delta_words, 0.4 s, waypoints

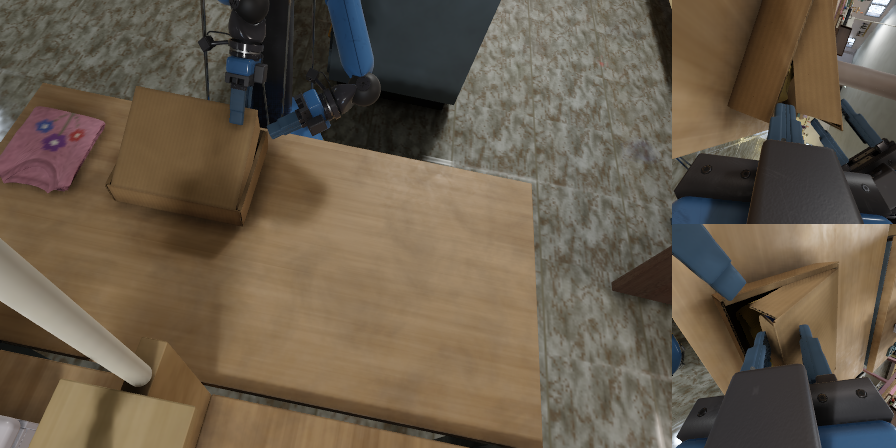R -133 763 687, -10 82 -56, -14 -57 -81, 37. L -62 816 697, -88 35 -32, -32 -94 -12, 0. Base. Camera 901, 8 87 49, 100 -10 0

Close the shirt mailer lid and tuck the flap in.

R right 1 down 5 away 2 tipnear 1 close 1 L right 7 up 3 away 1 open 5 B500500500
